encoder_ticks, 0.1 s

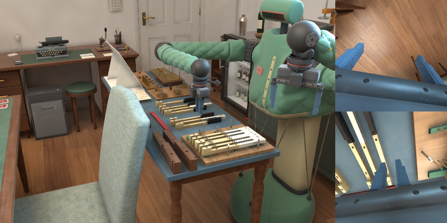R joints 92 17 -86 111 -87 93 -86, 611 139 919, 1 1 -100, 1 100 1, 20. L joints 145 83 -117 91 97 -116 48, 597 752 1165, 0 0 -100, -64 77 0, 110. Torso joints 528. Camera 1269 1499 1557, -31 -86 -39, -94 35 -2
3100,2245,1065,3311,1057,3102,1073,20,3694,2989,716,3086,3149,724,2599,110,528

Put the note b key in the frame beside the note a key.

3089,2301,1058,3348,1052,3103,1060,20,3693,2989,716,3085,3149,724,2598,110,528
